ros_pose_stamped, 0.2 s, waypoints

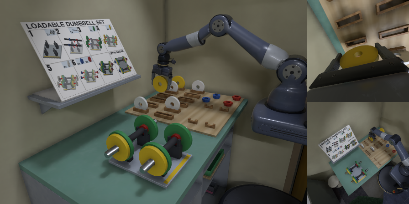R 707 0 126, 14 0 -99, -99 1 -14, 103. Base. Camera 25 1067 517, 53 -76 -37, -83 -56 -3
pose: {position: {x: 0.7071, y: 0.0003, z: 0.1258}, orientation: {x: -0.703, y: 0.707, z: -0.048, w: 0.050}}
gripper: {position: 0.1028}
base: {forward: 0.0000, left: 0.0000, turn_left: 0.000}

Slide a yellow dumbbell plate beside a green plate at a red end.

pose: {position: {x: 0.6625, y: 0.0305, z: 0.1658}, orientation: {x: -0.707, y: 0.704, z: -0.046, w: 0.049}}
gripper: {position: 0.0930}
base: {forward: -0.0001, left: -0.0005, turn_left: -0.001}
